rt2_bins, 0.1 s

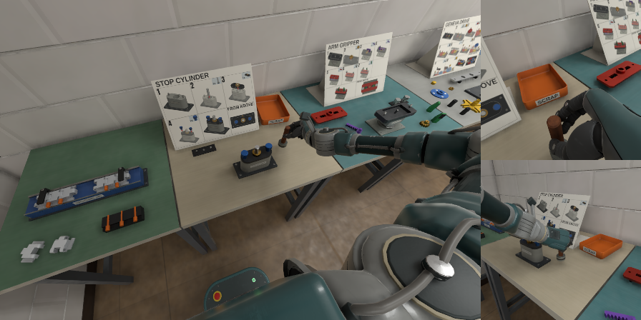R 549 -393 112, 52 43 -74, 65 -76 1, 13, tips 14 32 124, 24 61 126, 6 60 125, -10 43 56, -22 42 51. Base. Head -20 55. Camera 121 -31 671, 54 -19 -82, -34 -94 0

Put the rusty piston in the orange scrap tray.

0 137 126 131 127 130 124 255 128 128 128 128 128 128 128 128 128 128 128 128 128 128 128 128 128 128 128 128
